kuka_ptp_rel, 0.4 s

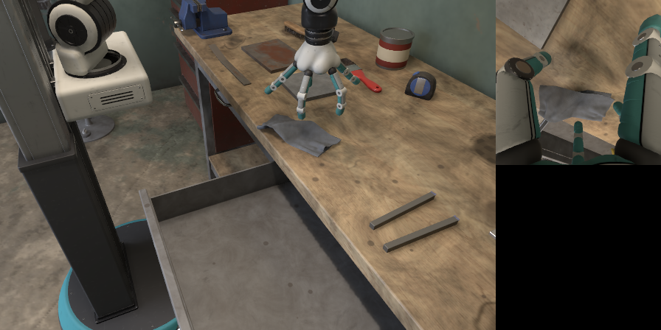R joints 28 26 105 4 47 77, 536 -242 226, 6 3 -100, -31 -95 -4, 135, tips 0 -76 147, 112 -36 130, 44 60 147, -44 61 146, -111 -36 131. Torso joints 695. Camera 67 -951 702, 29 72 -63, 92 -39 -3

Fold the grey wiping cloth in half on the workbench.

PTP_REL {A1 -0.05, A2 -0.24, A3 0.81, A4 -1.43, A5 -1.10, A6 -22.40}
GRIP(135.1)
